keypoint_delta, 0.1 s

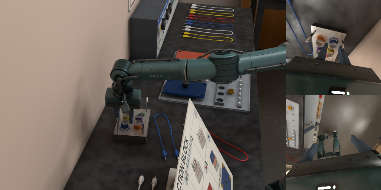R 780 562 1644, 0 100 0, 94 0 35, 110. L -48 817 1175, 2 98 21, -99 0 10, 34. Base. Camera 889, 1 52 85, 100 -2 0

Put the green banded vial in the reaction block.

R500500500 L503476502501500500501500500 B500500500
